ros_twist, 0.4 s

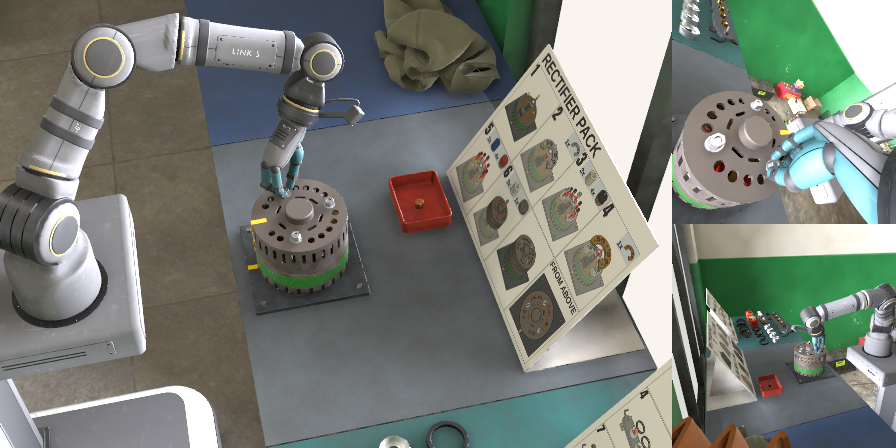R 432 49 132, 0 0 -100, -80 -59 0, 4, tips 15 30 104, 21 50 105, 5 44 103. Base. Camera 315 -1001 1279, 12 64 -76, 98 -21 -2

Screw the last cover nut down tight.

twist: {linear: {x: 0.000, y: 0.000, z: 0.000}, angular: {x: 0.00, y: 0.00, z: 0.00}}
gripper: {position: 0.011}
thumb: {thumb_x: -0.004, thumb_y: -0.026, thumb_z: 0.005}
index: {index_x: 0.005, index_y: 0.023, index_z: 0.005}
middle: {middle_x: -0.001, middle_y: 0.010, middle_z: -0.001}
cmd_vel: {linear: {x: 0.000, y: 0.000}, angular: {z: 0.000}}
